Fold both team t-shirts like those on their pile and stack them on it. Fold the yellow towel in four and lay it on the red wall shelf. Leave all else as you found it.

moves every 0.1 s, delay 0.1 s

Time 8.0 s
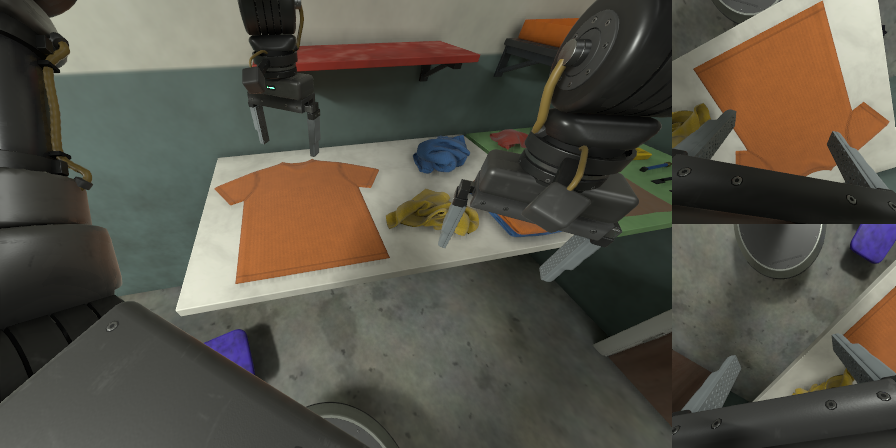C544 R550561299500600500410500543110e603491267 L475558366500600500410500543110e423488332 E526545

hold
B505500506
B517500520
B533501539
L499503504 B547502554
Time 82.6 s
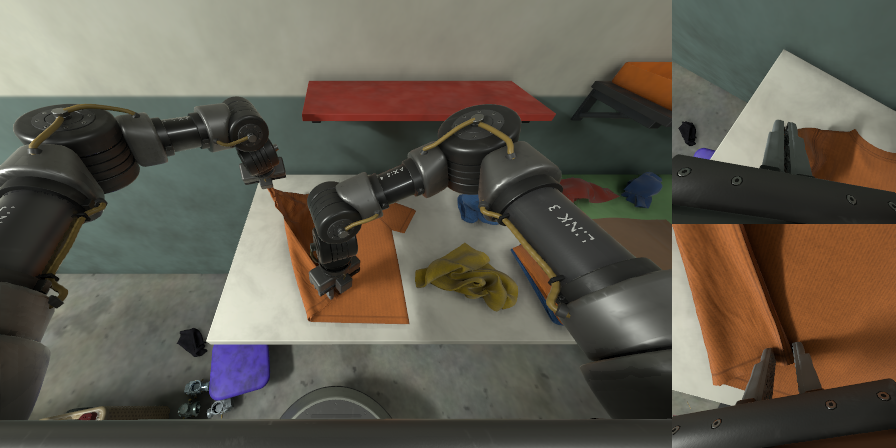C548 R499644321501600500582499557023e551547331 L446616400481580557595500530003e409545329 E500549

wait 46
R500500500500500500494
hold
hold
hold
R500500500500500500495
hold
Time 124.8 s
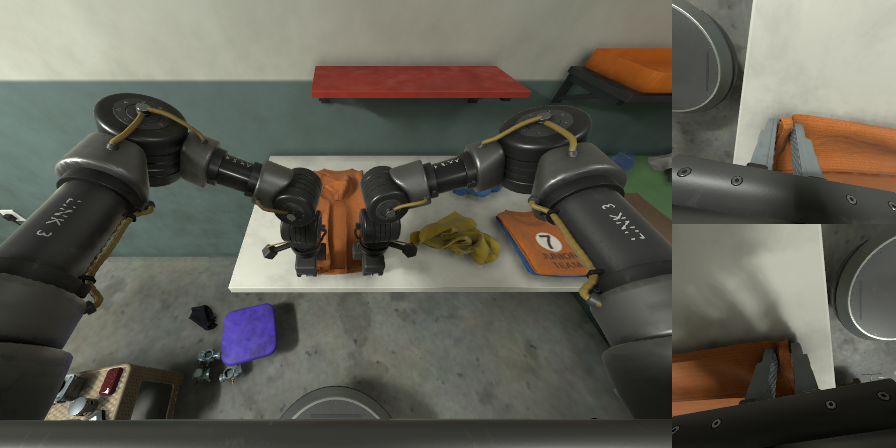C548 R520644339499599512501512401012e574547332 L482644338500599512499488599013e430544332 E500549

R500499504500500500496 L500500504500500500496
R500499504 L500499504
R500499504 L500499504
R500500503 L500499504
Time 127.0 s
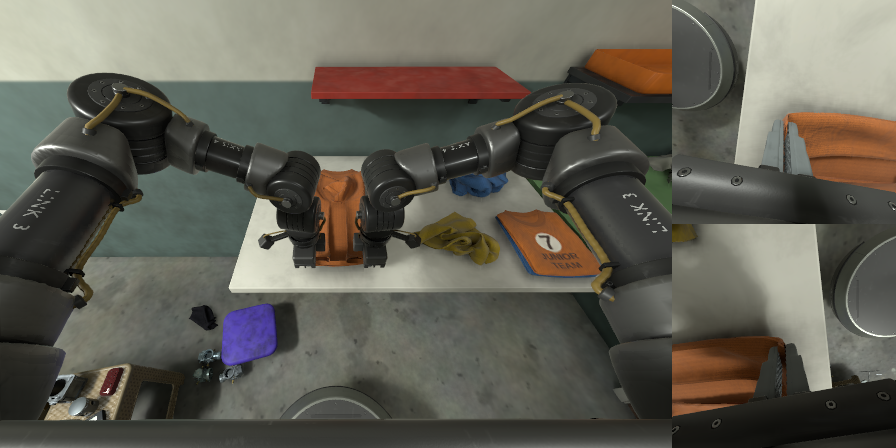C548 R520636339499599512501512401007e575540331 L482636339500599512499488599004e429537331 E500549

hold
R500497497 L500497497
R500492492 L500493491
R501484486 L500485485
R502477480e501478497 L500478479
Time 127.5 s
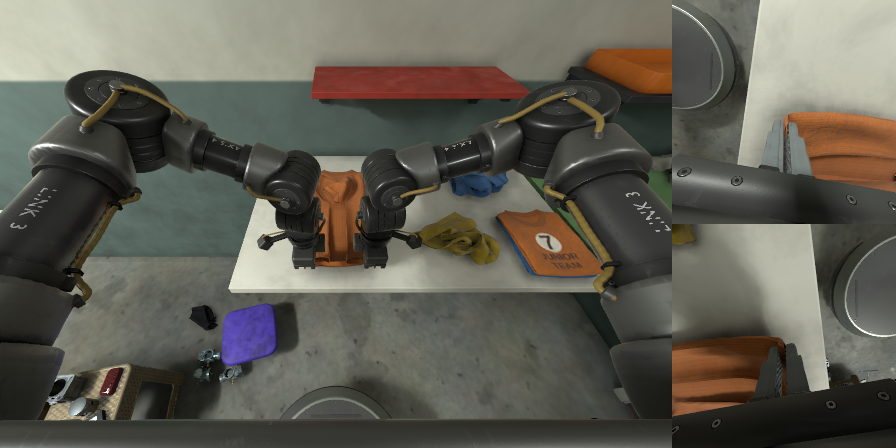C548 R520634337499599512501512401007e575539331 L482635337500599512499488599004e429537331 E500549

R502472476e497465494 L499472476
R502470475e495462493 L499469475e502472493
R502470476499500499500 L500469476
R502470478498500499500 L501469477498500500500
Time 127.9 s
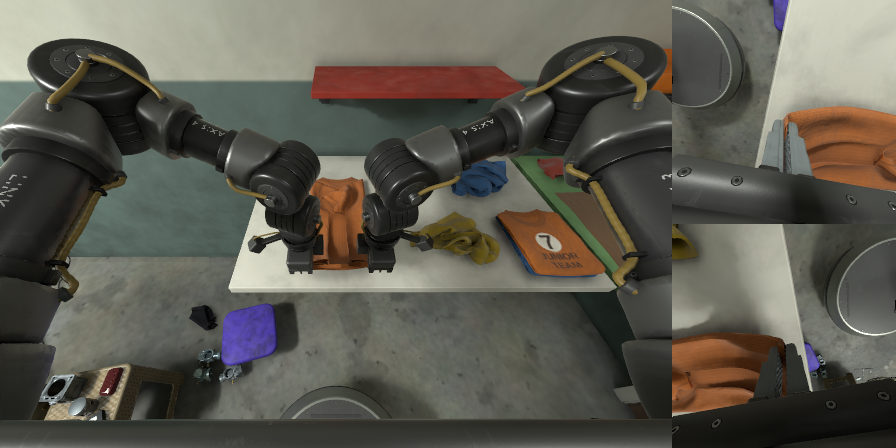C548 R521623328499599513501513401007e575528329 L481623328500599512499488599004e428529329 E500549

R501470479497500500500 L501470478
R500468480497500500500 L500468480497500500500
R498466480497500500500 L499468480497500501500
R498467480497500499500 L500468479497500501500
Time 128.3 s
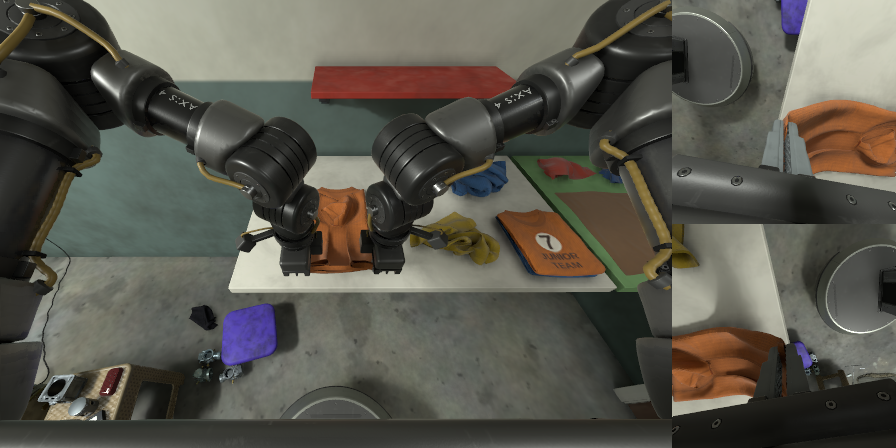C548 R521611320500600510501510400007e575518326 L482611319500600510499490600004e428518326 E500549

R498467480497500500500 L501468480497500500500
R500467481497500500500e504471485 L502467481496500500500
R500467482496500500500 L501467483496500500500e493473486
R499466483 L500466484497500500500e493472484
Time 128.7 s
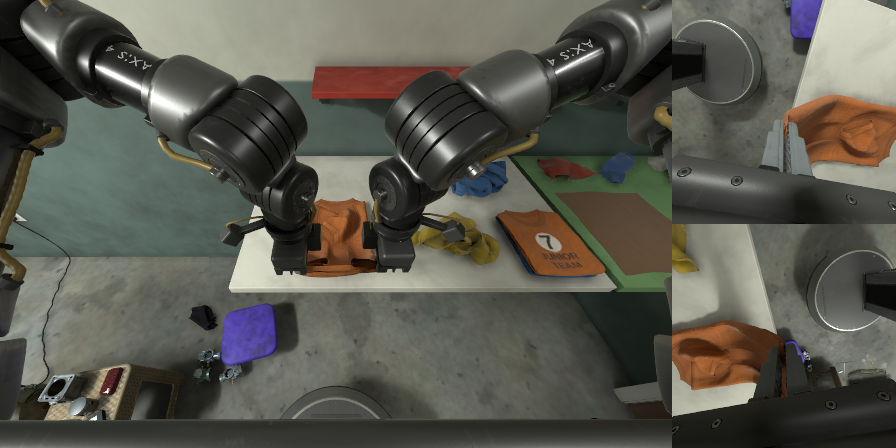C548 R521598313500600506501506400007e576507321 L482599312500600506499494600004e427508322 E500549

R499466483497500500500 L499466485497500500500
R500466484497500500500 L499466485497500500500
R501469488496500500500 L500469487497500500500
R501475492 L500475490497500500500
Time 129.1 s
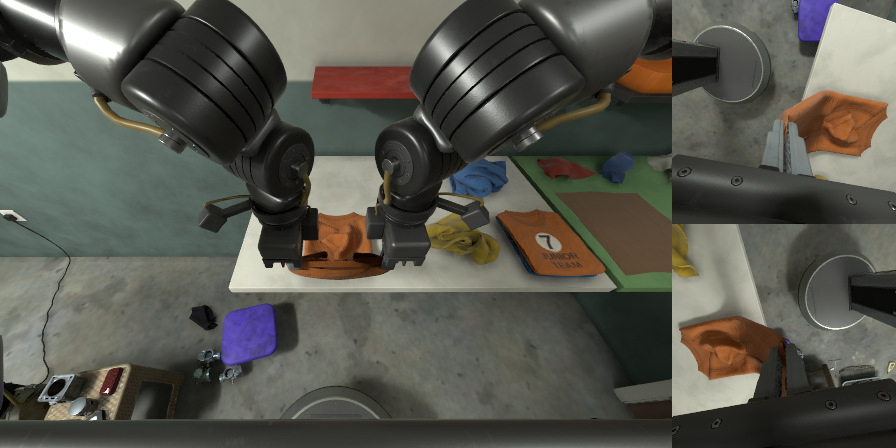C548 R521584306500600502501502400007e579497315 L482585306500600502499498600004e424498316 E500549

R501484495 L500484495
R500492497 L499492498
hold
R500500500499500500500
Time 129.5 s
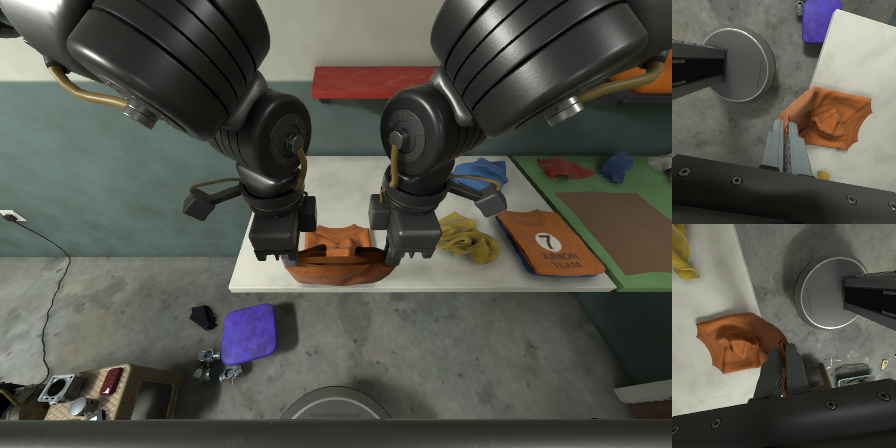C548 R521579304500600501501501400007e581493311 L482579304500600500499500600004e422494313 E500549

hold
hold
hold
hold
L500500500
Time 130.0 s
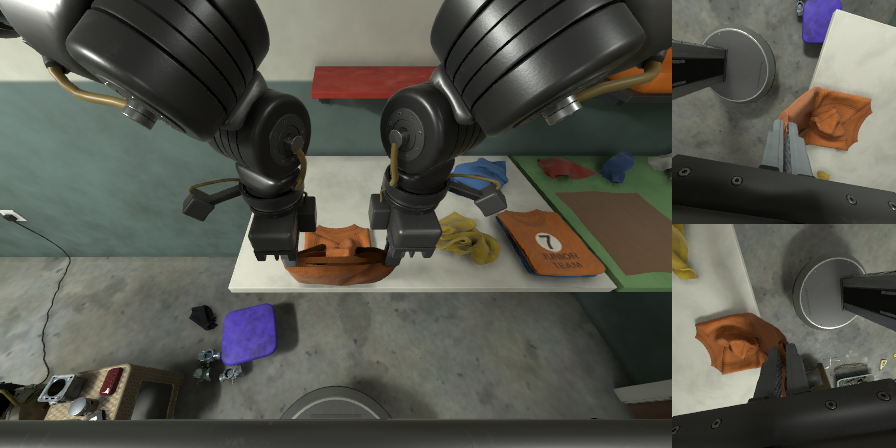C548 R521579304500600500501500400007e582493311 L482580304500600500499500600004e421494313 E500549

hold
R500501500
R500505497 L500504497
R499509494501500500500 L499509494501500500500
R498515491502500500500 L498514491502500500500
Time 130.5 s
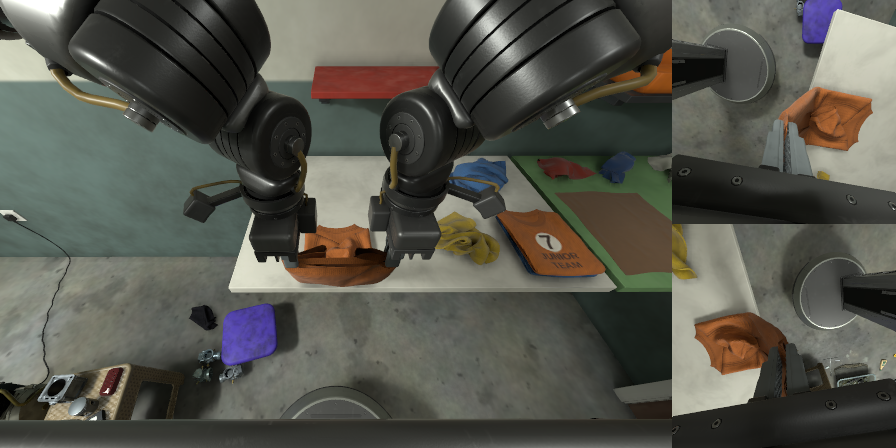C548 R521580304500600500501500400007e581493311 L482580304500600500499500600004e422494313 E500549

R497518489503500500500 L497518490502500500500
R497521489503500499500 L496521490502500500500
R498522491503500500500 L496522492503500500500
R499524495502500500500 L498523496
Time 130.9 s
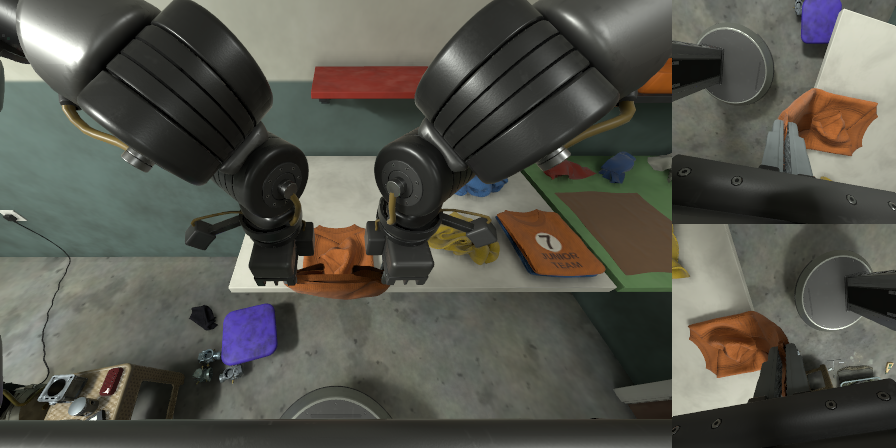C548 R520587300500600504501504400007e576496314 L480588300500600503499497600004e424497315 E500549

R500524500e490514510 L500523501e511513509
R501518510499500500500 L502518509499500500500
R500511519498500500500 L501510518498500500500
R500502527497500500500 L500501527497500500500
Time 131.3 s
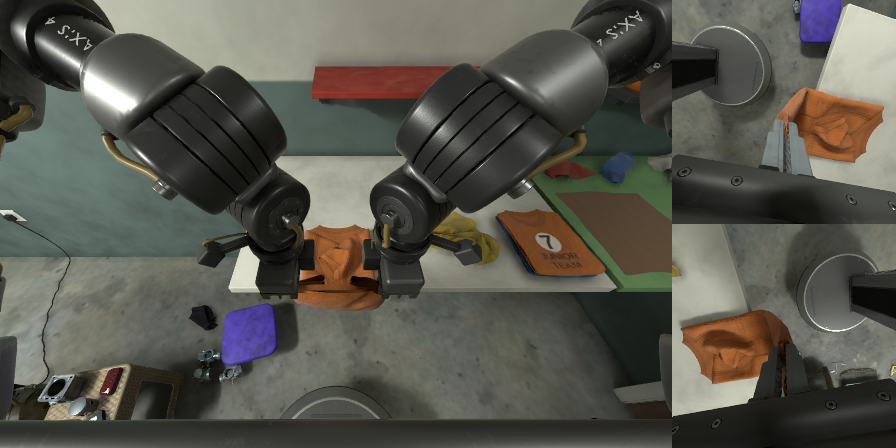C548 R520595301500600504501504400007e572501318 L480596301500600504499496600004e428502319 E500549

R499498531497500500500 L499496532497500500500
R500496534497500500500 L500494535497500500500
R500497535497500500500 L501496536497500500500
R501500535497500500500 L502500536497500500500e497503501
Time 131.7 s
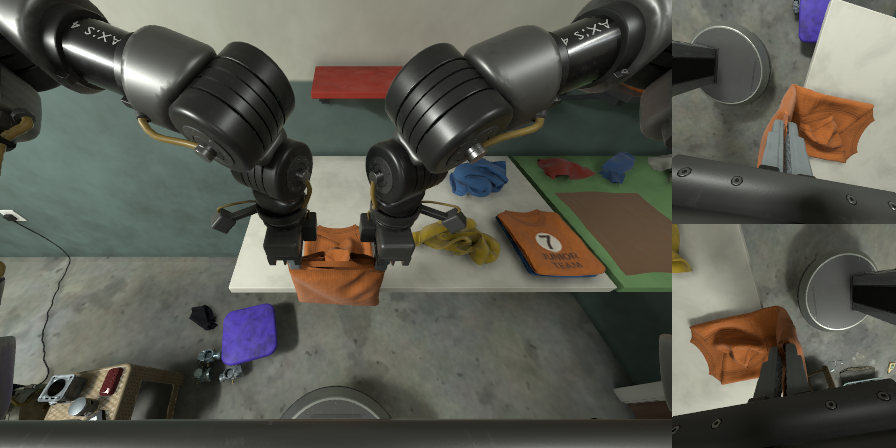C548 R520595313500600499501499400007e577505320 L481595314500600499499501600004e423506320 E500549

R501503536496500500500 L501504536496500500500e502497499
R501505536496500500500 L500506535496500500500e505497499
R500506537496500500500e494506504 L499506534496500500500
R500509536496500500500e488500502 L498508534496500500500
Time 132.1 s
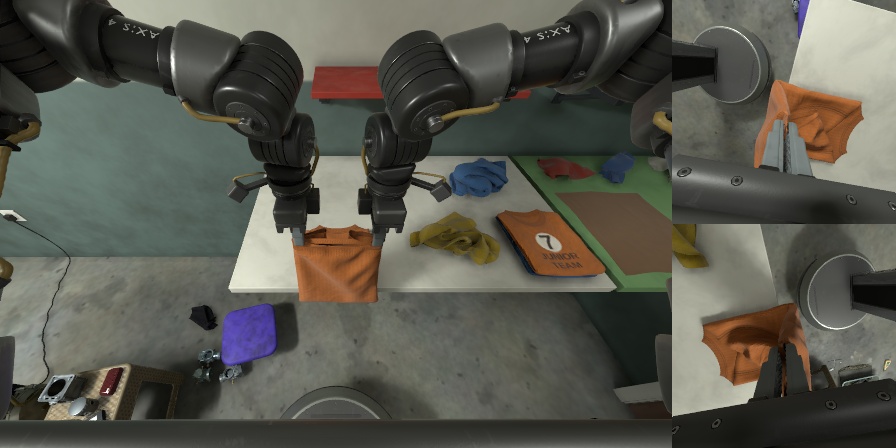C548 R520596327500600494501494400007e579508321 L481596328500600494499506600004e423506320 E500549

R499510535496500500500e484499502 L498510534496500500500
R498513534497500500500e483505505 L498514534496500500500
R498517531497500500500e483513508 L499518531497500500500
R499521529497500500500 L499521529497500500500
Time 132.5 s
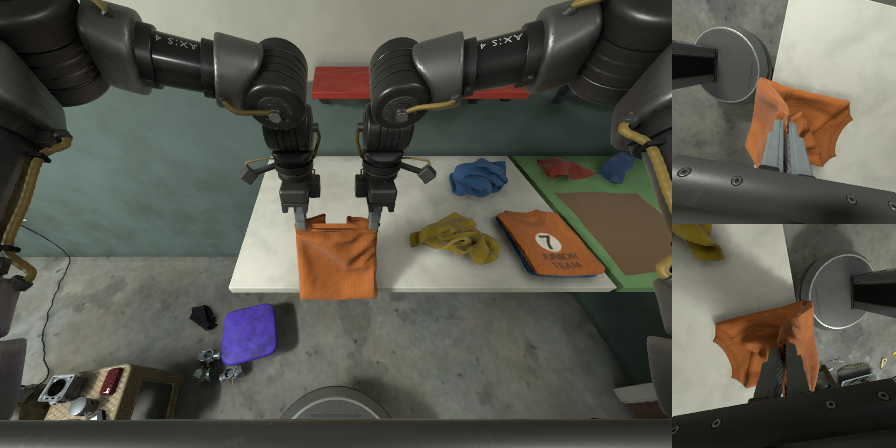C548 R520600340500599488501488401007e573510323 L480600339500599488499512599004e426510323 E500549

R500523528497500500500 L499524527498500500500
R500526526498500500500 L500526526498500500500
R498528523498500500500 L500527524498500500500
R498528520498500500500 L501526522498500500500
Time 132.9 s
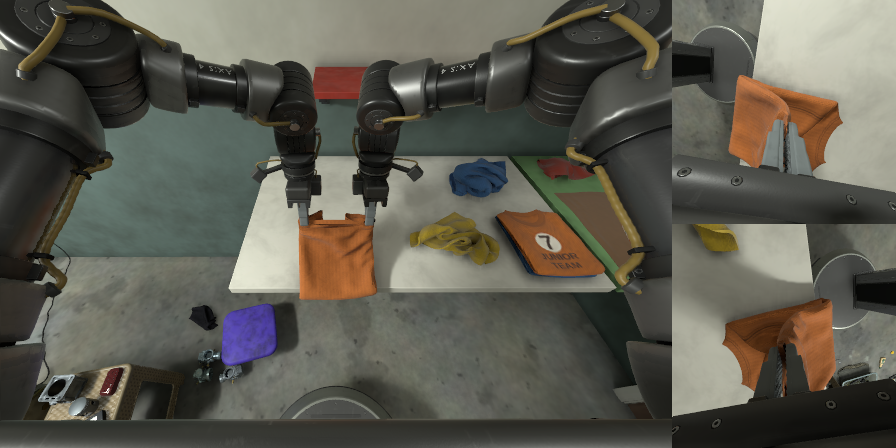C548 R519610352500599483501483401007e566517326 L480610352500599484499516599004e432518326 E500549

R499525518 L501525519498500500500
R500524516 L501524517
R501524516500500500500 L500524515
R502524514 L500524514500500500500
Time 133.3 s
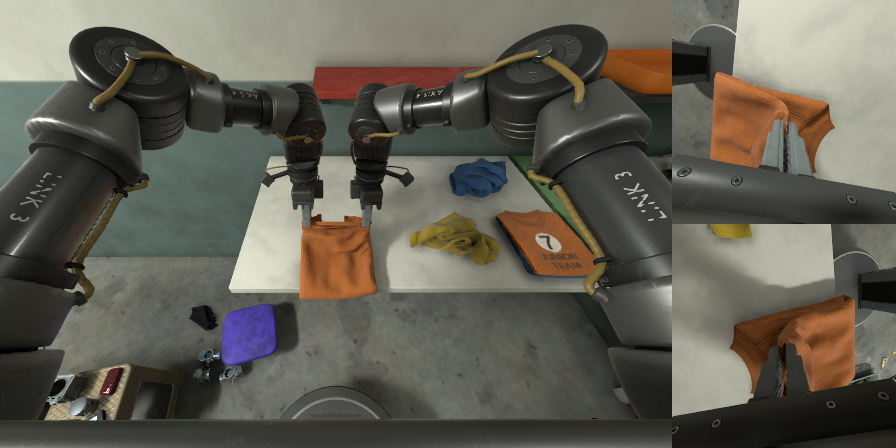C548 R519620359500598481502481402007e560526329 L480620359500598481499519598004e439526329 E500549

R502524513 L500524513
R501525512500500500500 L500525512
R501525511 L500524510500500500500
R500520508 L500520507
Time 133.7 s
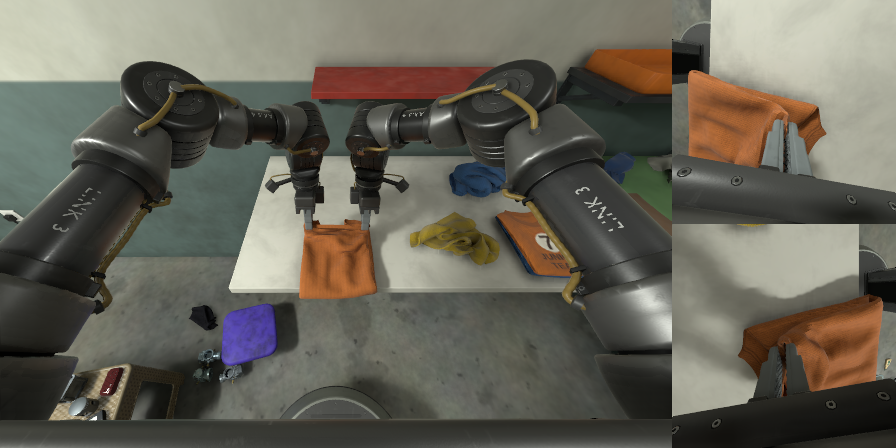C548 R520630364500598481502481402007e555534330 L480630364500598481499519598004e444535330 E500549

R500514505500500500500 L500515505
R500507503 L500508502500500500500
L500503500
hold
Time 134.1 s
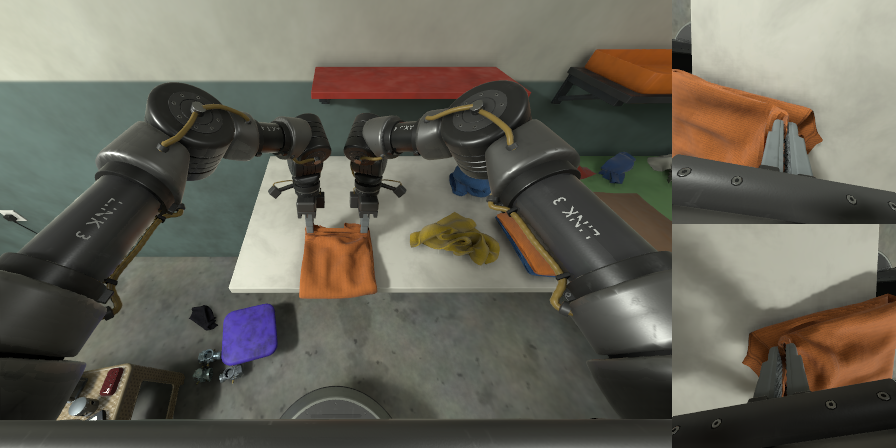C548 R520635366500598480502480402007e552540331 L480635366500598481499519598004e447540330 E500549

hold
L500500501500500500515
R500500501500501500509 L500501502500500500513
R500500503 L500501503
R500501505501500500518 L500501504501500500506
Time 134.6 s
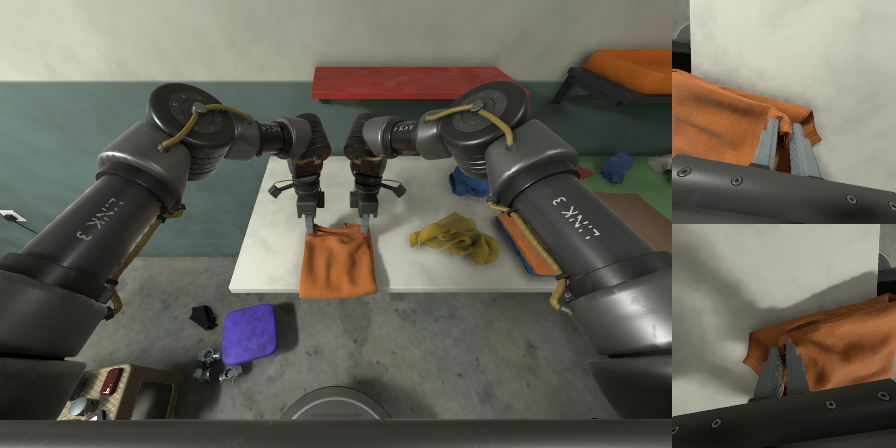C548 R520635366500598480501480402007e552540331 L480635366500598481499519598019e448541330 E500549

R500501507503500500500 L500501507503500500500
R500502510504500500500 L500502509504500500510
R500503514505500500500 L500503513505500500500
R499502516507500500503e497508500 L500502515507500500500e499507501
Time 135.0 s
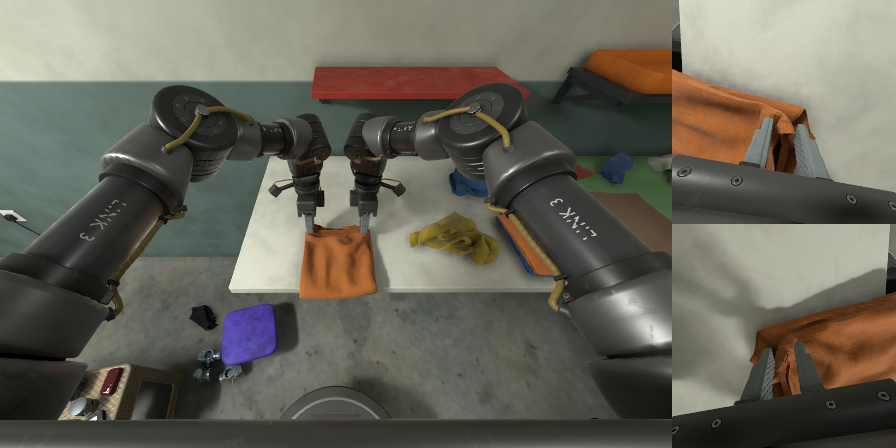C548 R520636369500599483501483401025e551541331 L480636369500599484499516599027e448541330 E500549

R499495514509500500500e506500501 L500496515509500500500e491500500
R499487510509500500500 L500487511509500500500
R499479505508500500500 L500479505508500500500
R499472503506500500500 L499471502506500500504
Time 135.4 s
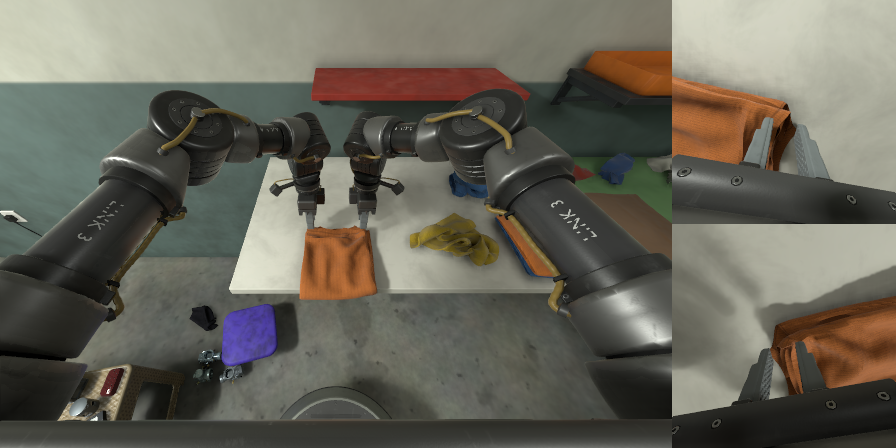C548 R519635374500600493501493400028e553541331 L480635374500600494499506600027e446541331 E500549

R500477501504500500500 L498477500504500500500
R500484500 L499484500
R500492500501500500500 L500492500
L500497500500500500497
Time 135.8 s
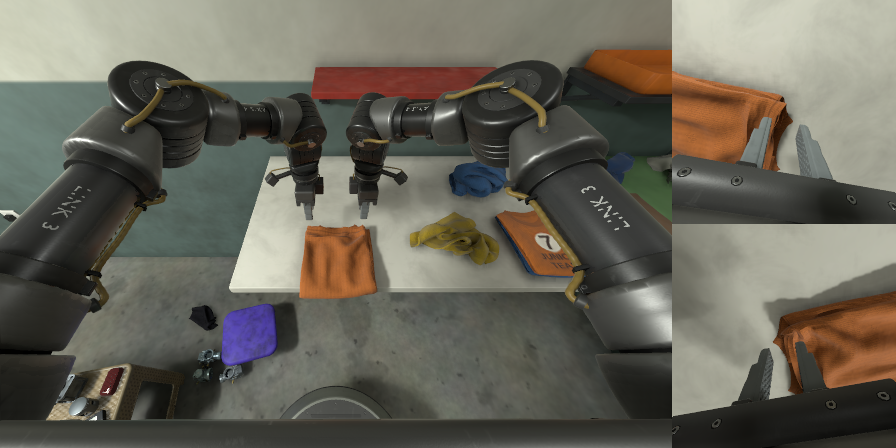C548 R519626375500600500501500400028e557534331 L480626375500600500499500600031e442534331 E500549

hold
hold
L500499500
hold
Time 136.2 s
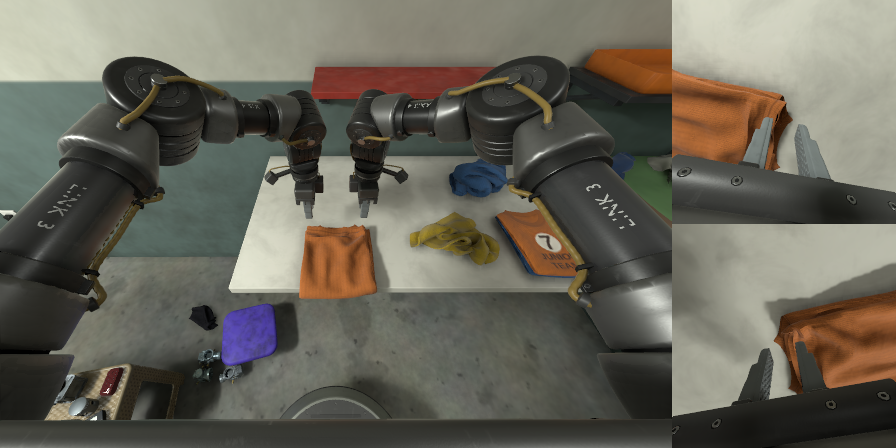C548 R519625375500600500501500400028e557533330 L480625375500600500499500600028e441533330 E500549

hold
B496500500
B484500500
B468500498
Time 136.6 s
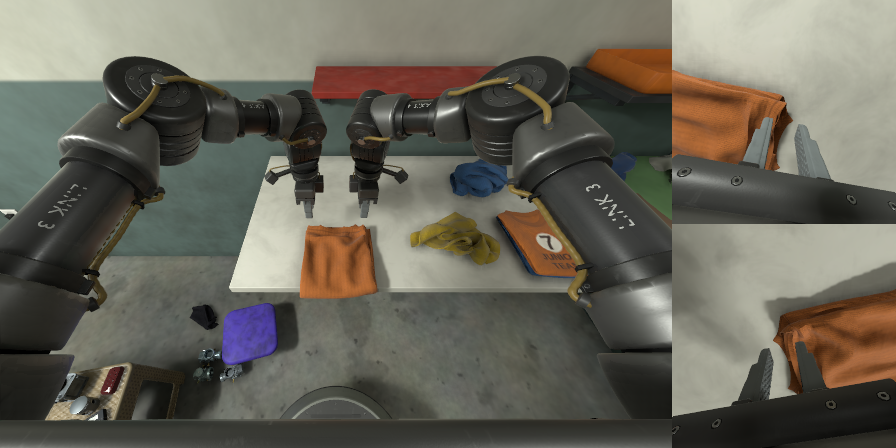C548 R519625375500600500501500400028e557533330 L480625374500600500499500600028e441533330 E500549

B454501493
B446501490
B443501492
B447502493
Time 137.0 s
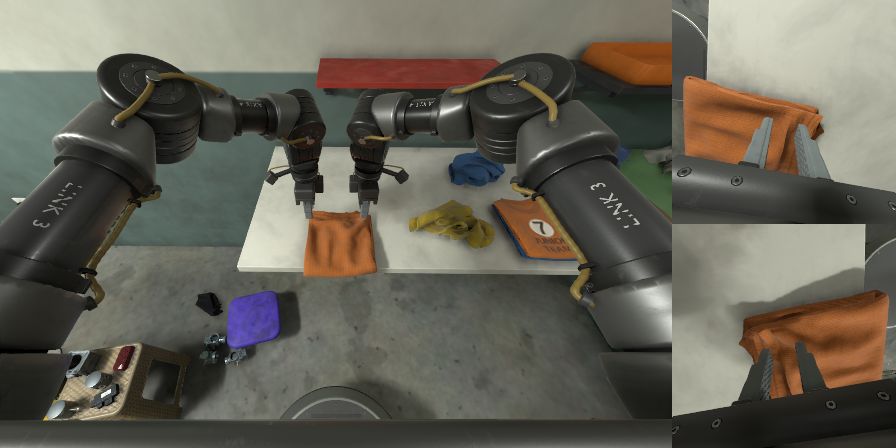C548 R519625373500600500501500400028e558532331 L480625373500600500499500600028e440533331 E500549

B457502493
L499507507 B472502495
hold
hold
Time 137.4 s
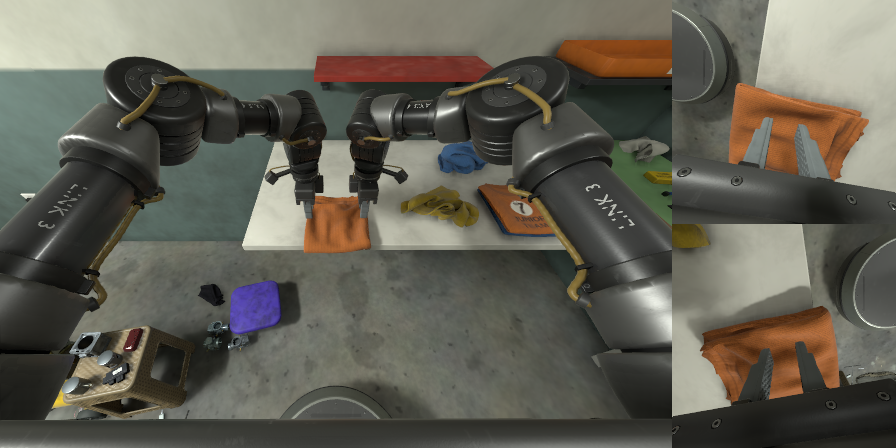C548 R519625375500600500501500400028e557533332 L480625375500600500499500600028e441534331 E500549

hold
hold
hold
hold
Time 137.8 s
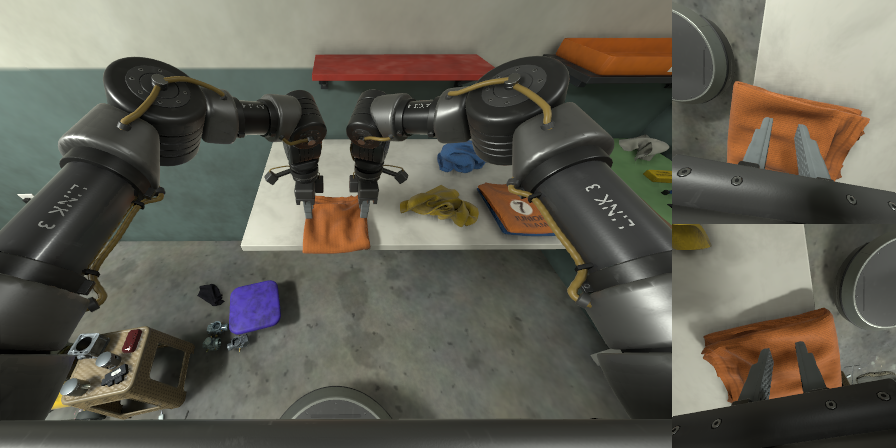C548 R519625375500600500501500400028e557533330 L480625375500600500499500600028e441534330 E500549

hold
hold
hold
hold
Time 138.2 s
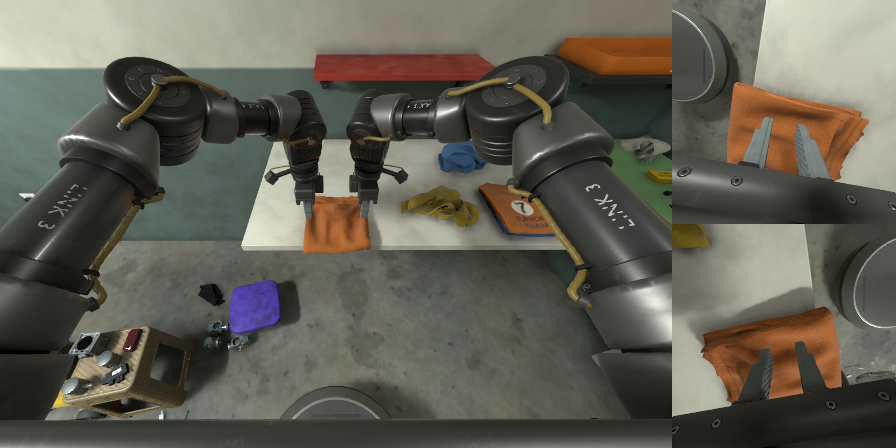C548 R519625375500600500501500400028e557533330 L480625374500600500499500600028e441533330 E500549

R498499492503499502503 L494498495500503500500 B500500500
R496500485507499504509 L487497491500505500500
R496500477512498507500 L479495486500508500500
R495499472515498509506 L476493482500511500500
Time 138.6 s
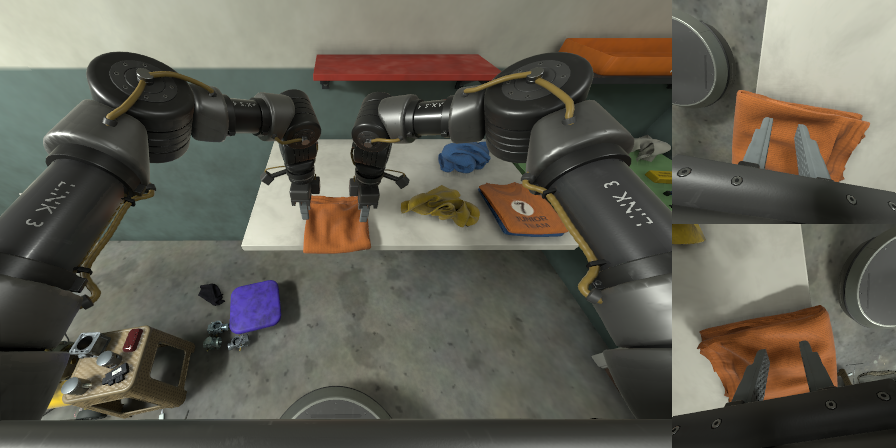C548 R518625371497600506502506400037e562532330 L477624372500600500503500600028e438532330 E500549

R494499470516498510500 L473490481500512500500
R493499472516497510506 L473489482500512500500
R492500475515497510500 L472491483500512500500
R492499479515497510506 L473492484500512500500
